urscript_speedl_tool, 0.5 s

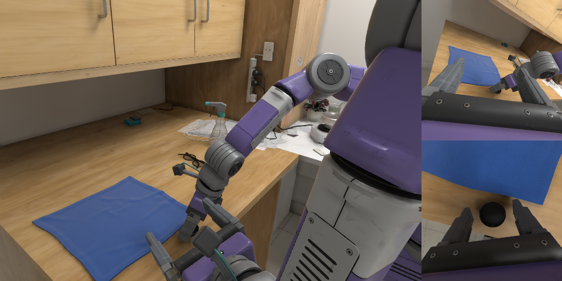R -37 492 574, -36 93 8, 21 0 98, 72. L -32 299 349, -54 7 84, 80 -26 54, 94. Camera 1279, 2 40 92, 100 -4 0

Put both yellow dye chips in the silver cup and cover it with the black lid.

speedl(in_tool([0.018, -0.001, -0.167, 0.00, 0.00, 0.00]), a=5) # right
rq_move(0) # right
speedl(in_tool([0.000, 0.000, 0.000, 0.00, 0.00, 0.00]), a=5) # left
rq_move(0) # left
